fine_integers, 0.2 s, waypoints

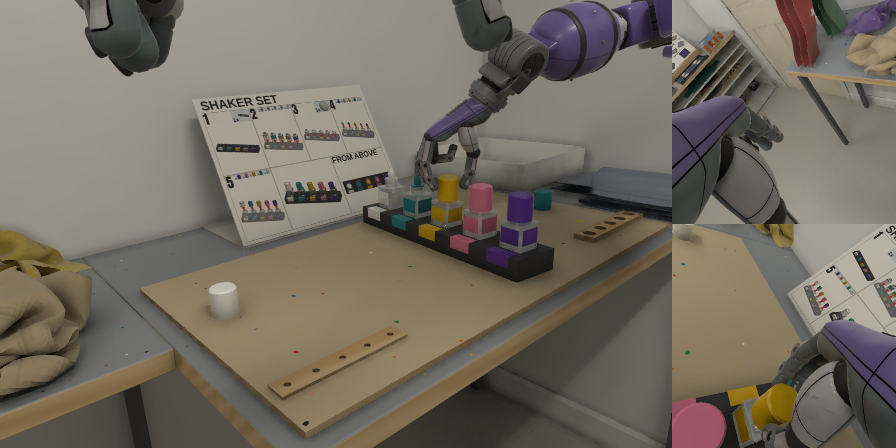R 379 -357 117, -1 -1 -100, 100 -2 -1, 33, tips 15 23 124, 24 71 125, 6 70 125, -10 40 66. L 430 329 331, 0 0 -100, -94 -34 0, 96, tips 15 12 123, 21 -106 124, 4 -106 125, -13 -107 122. Base. Camera 388 512 318, 20 -93 -30, -98 -20 -5
37893,-35695,11717,-22424,-21955,241,3278,1513,2273,12393,2394,7069,12527,625,7035,12530,-985,4049,6610,43028,32937,33146,-25630,18083,13,9600,1503,1201,12308,2110,-10567,12423,399,-10621,12530,-1254,-10691,12154,0,0,0

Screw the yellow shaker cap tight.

37978,-35824,11720,-20734,-23556,-61,1616,1513,2173,12393,2394,7169,12527,625,7135,12530,-983,4049,6620,43007,32967,33176,-25632,18074,30,9600,1502,1201,12308,2111,-10568,12423,399,-10621,12530,-1255,-10691,12154,-34,-41,-4
